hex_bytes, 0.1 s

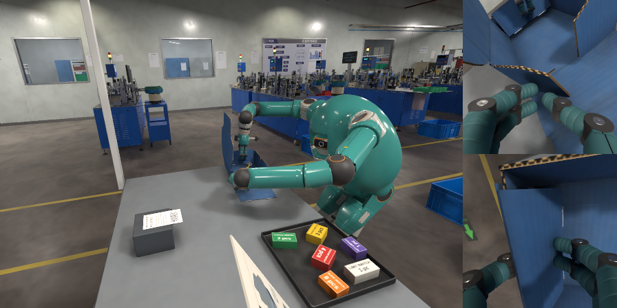R 39 455 1254, -11 97 20, 12 22 -97, 27, tips 0 -21 144, 12 23 145, -12 23 145. L 15 470 956, -7 50 86, 84 50 -22, 4, tips 0 11 146, 12 -10 147, -12 -10 147. Base. Camera 1304, -1 33 94, 100 3 0

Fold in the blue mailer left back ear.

800800800800800800E7780080080080080080080080080082A81F82381981A740F69800800800800800800800800800800800800
